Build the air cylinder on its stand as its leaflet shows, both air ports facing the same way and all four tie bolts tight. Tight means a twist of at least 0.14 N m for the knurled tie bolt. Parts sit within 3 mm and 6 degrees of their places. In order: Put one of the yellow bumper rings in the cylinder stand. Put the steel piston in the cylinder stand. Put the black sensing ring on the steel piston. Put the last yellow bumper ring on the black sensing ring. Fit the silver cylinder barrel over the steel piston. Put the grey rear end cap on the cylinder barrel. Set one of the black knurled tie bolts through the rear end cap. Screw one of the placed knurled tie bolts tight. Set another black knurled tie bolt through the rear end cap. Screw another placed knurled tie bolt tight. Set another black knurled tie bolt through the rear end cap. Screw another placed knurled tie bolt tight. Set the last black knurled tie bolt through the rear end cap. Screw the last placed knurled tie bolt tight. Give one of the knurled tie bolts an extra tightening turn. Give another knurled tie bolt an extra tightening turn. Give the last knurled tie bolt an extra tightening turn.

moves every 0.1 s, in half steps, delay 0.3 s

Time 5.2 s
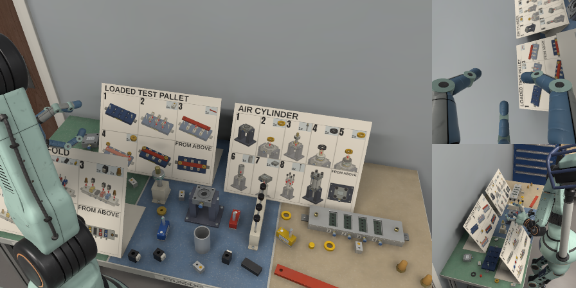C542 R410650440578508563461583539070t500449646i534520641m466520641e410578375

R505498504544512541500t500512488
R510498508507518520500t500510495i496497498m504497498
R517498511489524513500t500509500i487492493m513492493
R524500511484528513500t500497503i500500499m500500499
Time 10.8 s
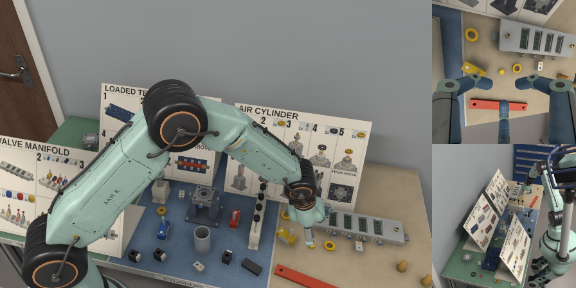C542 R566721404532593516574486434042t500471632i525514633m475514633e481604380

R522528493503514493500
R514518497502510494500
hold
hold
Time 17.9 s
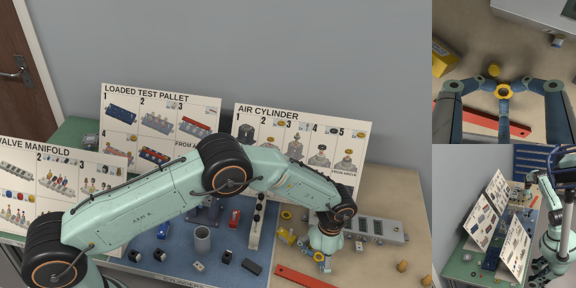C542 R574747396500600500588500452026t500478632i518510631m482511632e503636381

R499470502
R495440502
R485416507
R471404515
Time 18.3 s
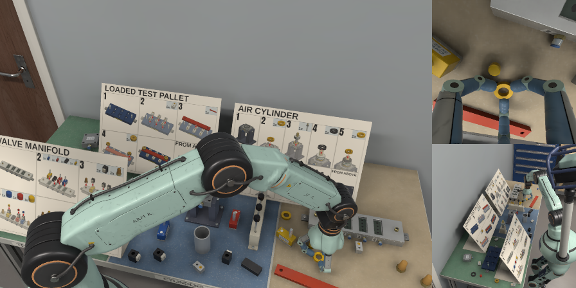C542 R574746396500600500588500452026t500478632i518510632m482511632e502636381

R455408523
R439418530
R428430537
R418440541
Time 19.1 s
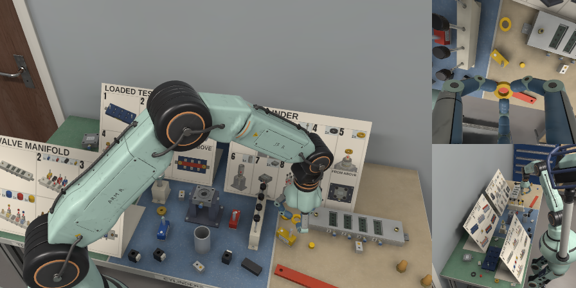C542 R552713406501600500588499452026t500478632i518510632m482511632e483607384

R404484549
R402490548
R403496551
R404502549
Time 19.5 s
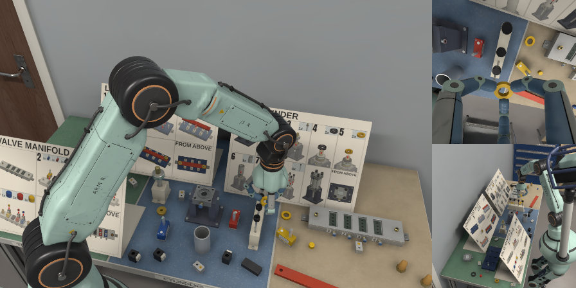C542 R532707417501600500588499452026t500478632i518510632m482510632e468596387

R404508549
R407514548
R414524544
R428532537
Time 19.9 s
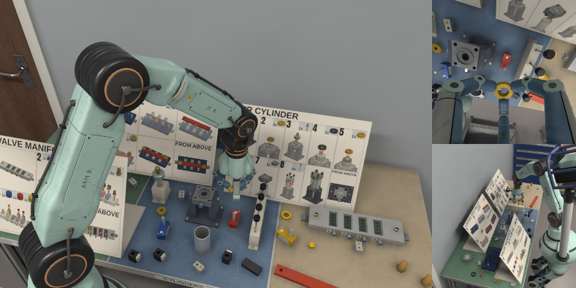C542 R510706427501600500588499452026t500478632i517510632m482510632e455590389

R455534521
R482532508
R497520503
hold
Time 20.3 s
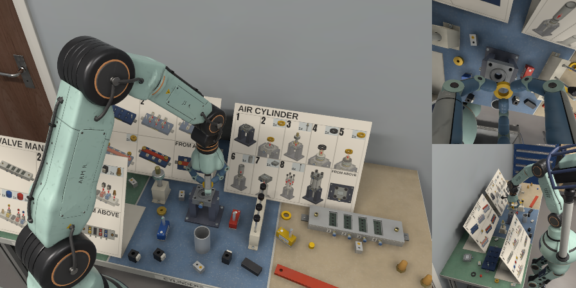C542 R493712436500600500588499452026t500478632i517510632m482510632e448589392

R500500500
hold
hold
R499508497
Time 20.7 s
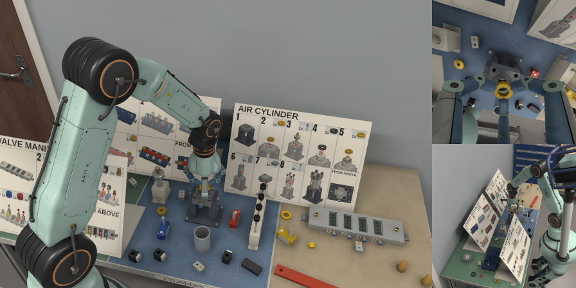C542 R492715437500600500588500452026t500478632i517510632m482510632e449590394

R497514497
R496514499
R496514499i496496497
R499514497
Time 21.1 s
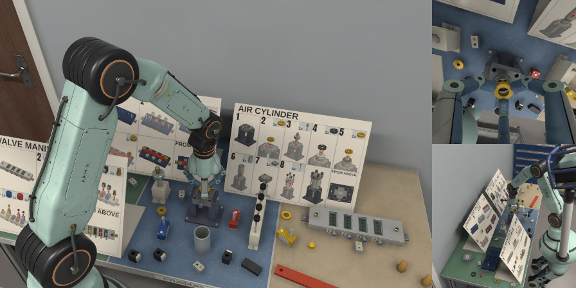C542 R491717436500600500588500452026t500478632i517510632m482510632e449590394

R500510500t500503499i497497498m504496498
R500506500t500501499i499500499m502499499
Rt500499500i501501500m499501500
Rt500497500i503502500m497502500
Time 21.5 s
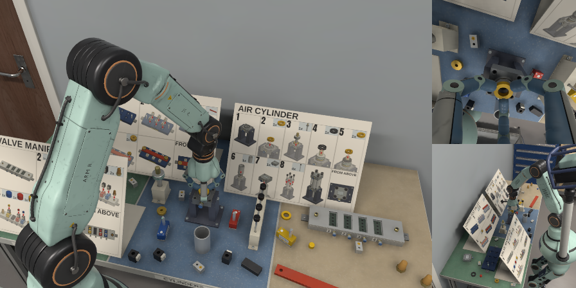C542 R491719436500600500588500452026t500478632i518509632m482510632e450591396

Rt500495500i504503500m495502500
Rt500495500i505504500m495503500
Rt500497500i504503501
R500498500t500499500
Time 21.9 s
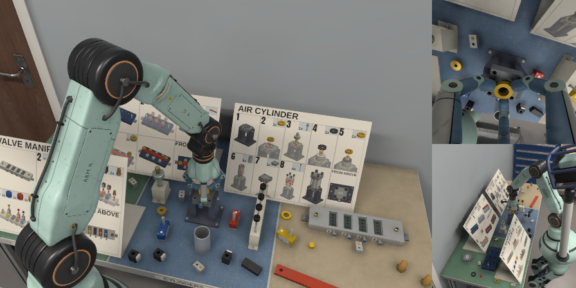C542 R491720436500600500588500452031t500475632i520511632m480511632e450592396

R495482502503500499500t500496500i505502500m496503500
R487460506505500498500i504502500
R460448515512500496500
R432448527520500493500
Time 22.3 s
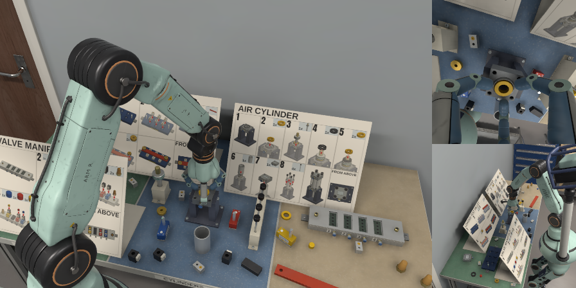C542 R491719436500600500588500452040t500471632i524514632m476514633e450591396

R414454535523500491500
R408460538523500491500
R408464540524500492500
R408466538524500492500
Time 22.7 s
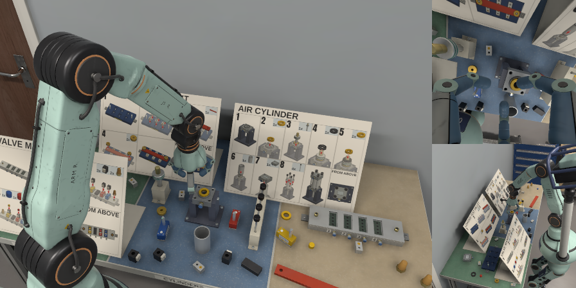C542 R480708441505599512588502452048t500468632i528516632m472516633e440585388

R419472533522500493500
R434478526517500496500
R461488517511500498500
R486496508
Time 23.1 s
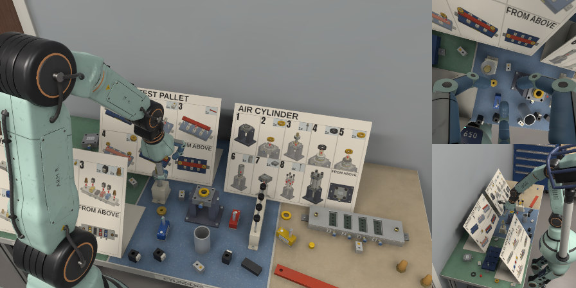C542 R460700449511595529588504452048t500468632i528516632m472516633e428579377

R497500501
hold
hold
R501510503492500503500
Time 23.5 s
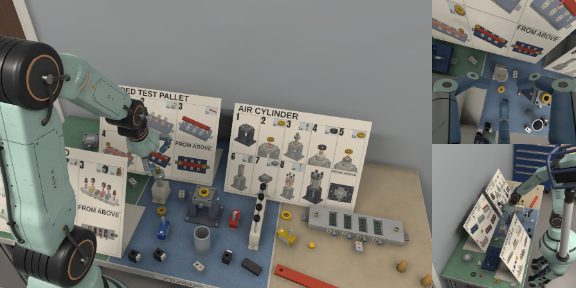C542 R453698452513593535588506453048t500468632i528516632m472516633e424578373

R503526508485500507500
R506542513477500509500
R505552515470500510500
R503556514468500511500
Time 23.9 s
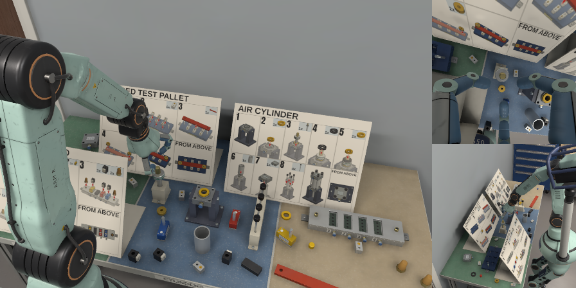C542 R453700452511594532588505453048t500468632i528516632m472516633e425578374

R504554512468500511500
R503548508475500510500
R503542503487500506500
R502536501495500502500
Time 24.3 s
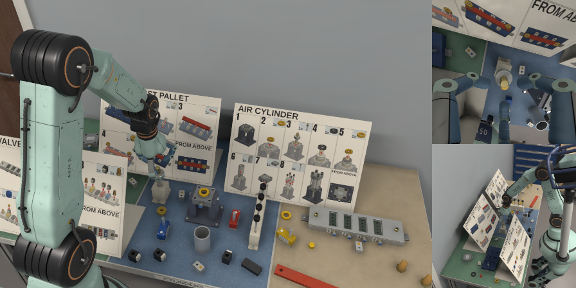C542 R454711455504599510588502452048t500468632i528516632m472516633e431584391

R500532500
R498522499
hold
hold
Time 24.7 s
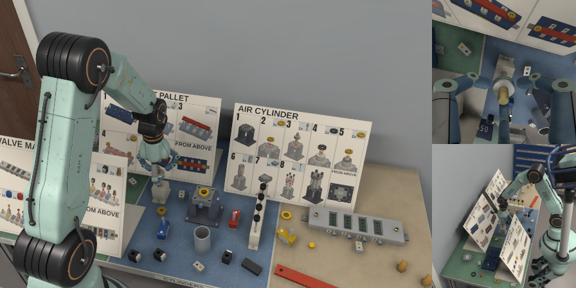C542 R454720455500600500588500452048t500468632i528516632m472516633e435591402

R502500501
Rt500505500i496498500m504497500
hold
Ri496498500m504497500
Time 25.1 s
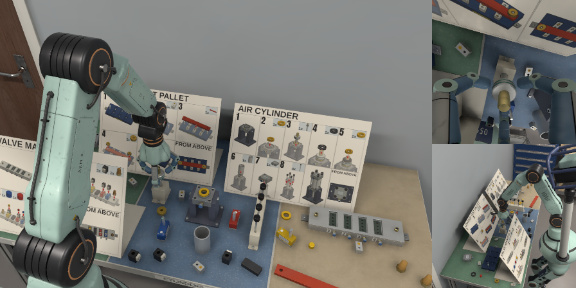C542 R454722455500600500588500452048t500468632i528516632m472516633e436592404

Rt500506500i496498500m504498500
Ri496498500m504498500
Rt500505500i496498500m504498500
Rt500501499i497498498m503498498
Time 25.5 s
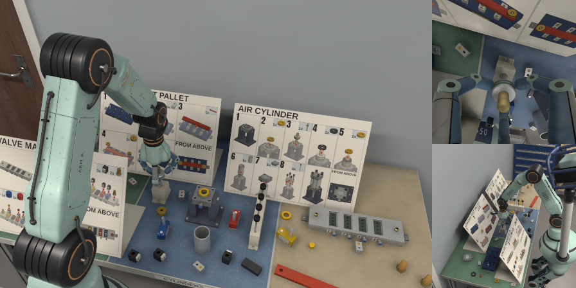C542 R454722455500600500588500452038t500473632i523514632m477513633e436592404

Rt500505496i491494494m510494494
Rt500510494i485491490m515491490
Rt500511494i484491490m516491490
R500496500t500511494i485492491
R500478500
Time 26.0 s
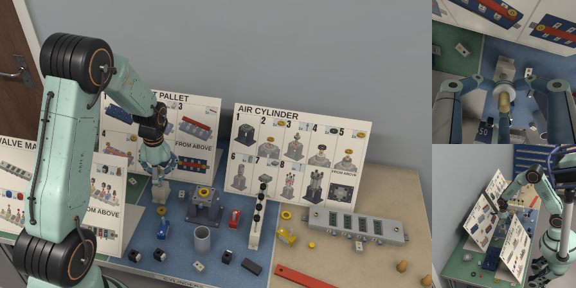C542 R454722455500600500588500452034t500475632i522512632m478512632e436592404

R500456500
R500442500
R503436499
R510436495
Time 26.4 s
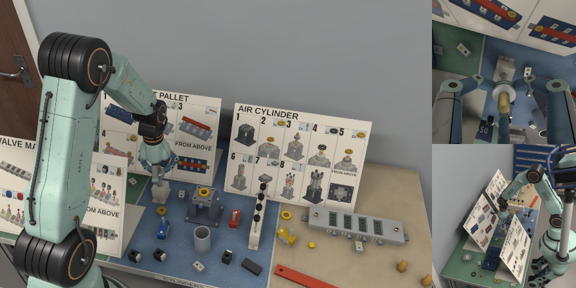C542 R454719456500600500588500452033t500476632i521512632m479512632e435591403

R524438488
R546444475
R566452463
R576460458
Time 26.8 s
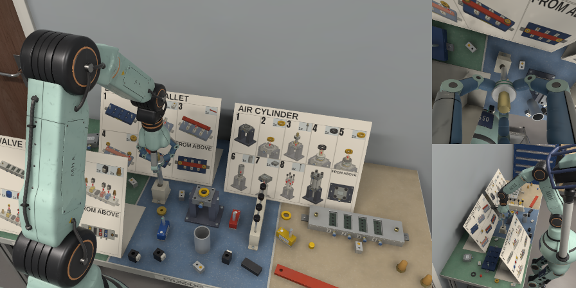C542 R456706455500600501588500452033t500476632i521512632m479512632e433586395

R578464457
R581468456
R581474456
R573484460
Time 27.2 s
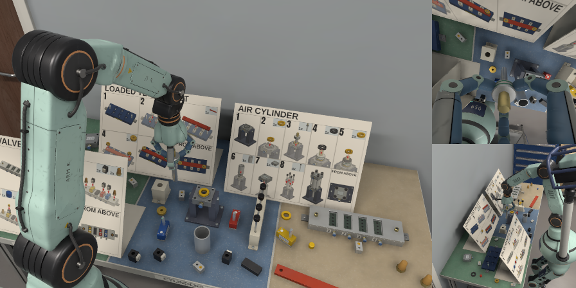C542 R471696447500600501588501452033t500476632i521512632m479512632e434583387

R562496466
R538510478
R514520492
R503516499
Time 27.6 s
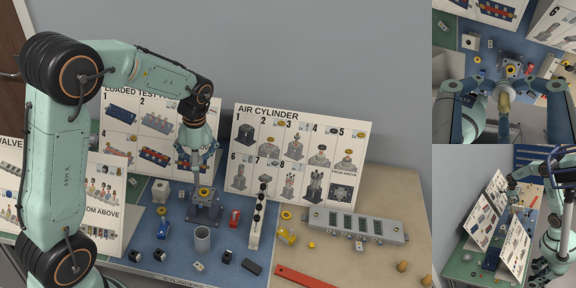C542 R487691438500600501588501452033t500476632i521512632m479512632e437582383

R500504500
hold
hold
hold
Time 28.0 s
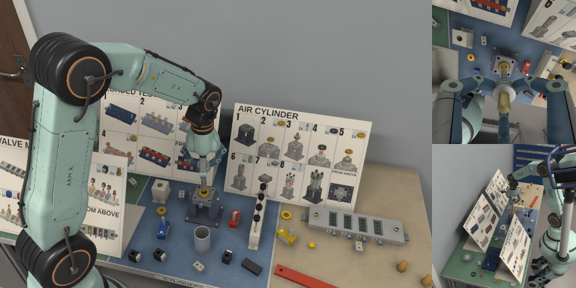C542 R491694436500600500588500452033t500476632i521512632m479512632e440583385

R499502502
R499506502
R500508500
R500508500
R500508500
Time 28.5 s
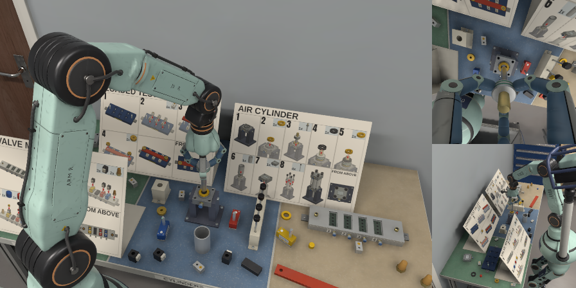C542 R491694436500600500588500452033t500476632i521512632m479512632e440583385

R500508500
R500508500i486491491
R498508499
R498508499
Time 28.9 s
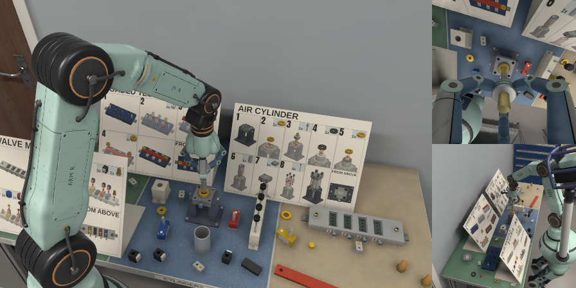C542 R491697436500600500588500452033t500476632i521512632m479512632e441584385

R500508500
hold
hold
hold
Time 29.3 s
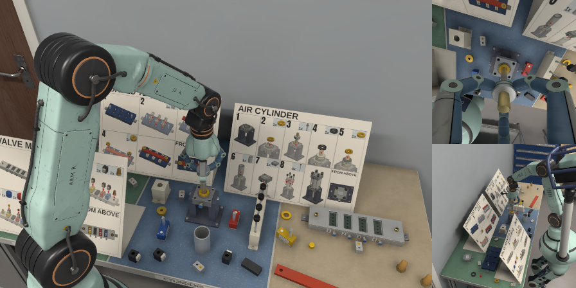C542 R491699436500600500588500452033t500476632i521512632m479512632e441584386

R500518500
R500540500
R500552500
R500556500
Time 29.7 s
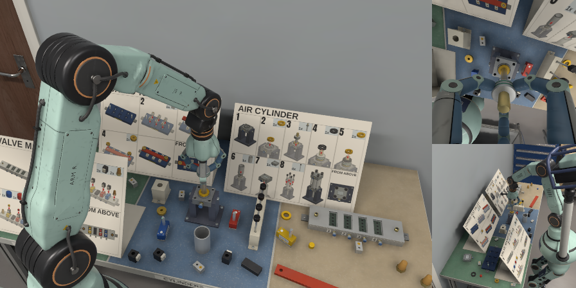C542 R491700436500600500588500452033t500476632i521512632m479512632e442585387

R498556499
R498550499
R500536500
R500524500t500508496i489493494m511494494
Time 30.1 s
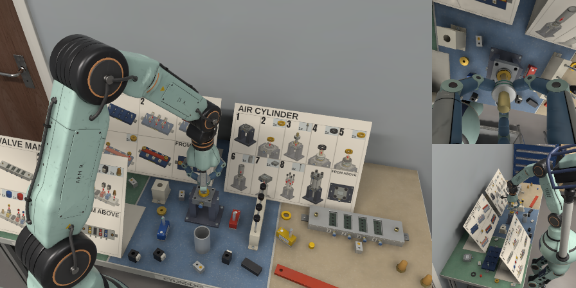C542 R491712436500600500588500452033t500476632i521512632m479512632e447589393

R500510500500498500500t500503498i496498498m504498498
Rt500499500i501500500m499500500
Rt500497500i502502500m498501500
Rt500495500i504502500m496502500
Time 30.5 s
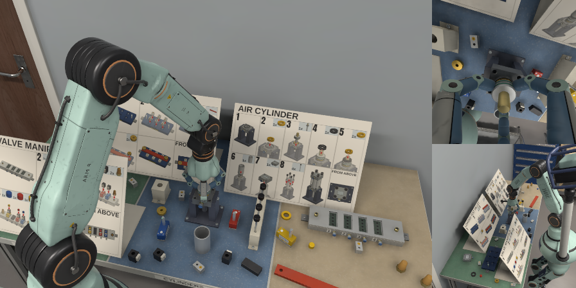C542 R491719436500600500588500452033t500476632i521512632m479512632e450591395

Rt500493501i505503501m494504500
Rt500495500i504503500
R500496500t500498500i502502500m497502500
R500474500
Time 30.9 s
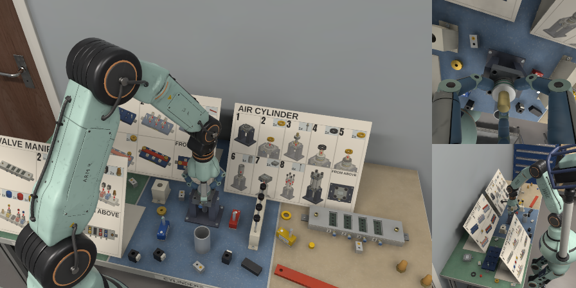C542 R491719436500600500588500452039t500472632i524514632m477513632e450591396

R495452502
R477444509502500501500
R456448520506498502500t500500501m501500500
R431466534507496503500t500502500i497498499m504498499
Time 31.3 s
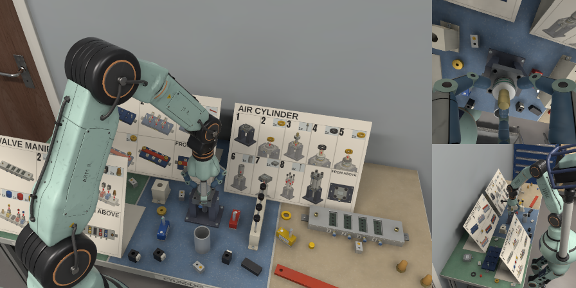C542 R491717436500600500588500452048t500468632i527516632m472516632e449590394

R411488541507496505500t500500501i500499500m501500500
R404500545509496505500t500502499i497498499m504498499
R403504546509494504500t500500499i501500501m499500501
R401506546509494505500
